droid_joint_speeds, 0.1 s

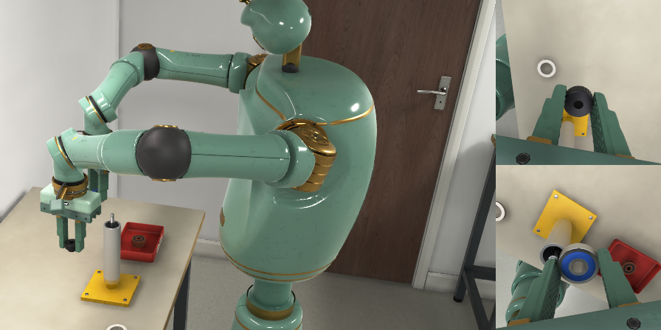R joints 92 22 -96 96 120 -101 76, 439 -61 269, 1 0 -100, 50 -87 0, 38. L joints 110 31 -121 94 128 -80 145, 477 171 272, 0 0 -100, 91 -42 0, 26. Torso joints 489. Base. Camera 349 1385 1056, -16 -89 -43, -99 13 9

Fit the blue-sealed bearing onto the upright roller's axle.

[-0.04, -0.12, -0.06, 0.16, -0.11, 0.09, 0.24, 1.00, 0.00, -0.01, 0.00, -0.01, 0.00, 0.00, 0.00, 1.00, 0.000, 0.000, 0.000, 0.00]
